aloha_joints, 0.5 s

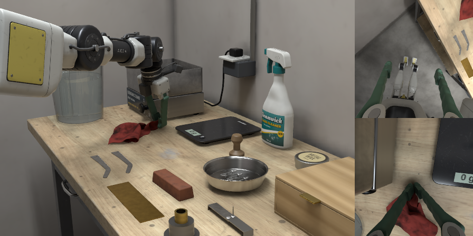R joints 99 8 -1 13 -9 -72 32, 856 -391 922, 24 -3 -97, -49 -87 -9, 1. L joints 162 -1 -104 100 -66 43 -165, 433 -28 1208, 0 0 -100, 0 -100 0, 124. Torso joints 467. Camera -558 -918 1392, 91 30 -29, 31 -95 -3
[2.835, -0.015, -1.812, 1.746, -1.152, 0.742, -2.888, 1.00, 1.726, 0.144, -0.009, 0.235, -0.164, -1.252, 0.554, 0.01, 0.467]

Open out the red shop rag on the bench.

[2.835, -0.016, -1.812, 1.746, -1.152, 0.742, -2.888, 1.00, 1.727, 0.144, -0.009, 0.233, -0.163, -1.251, 0.553, 0.00, 0.467]
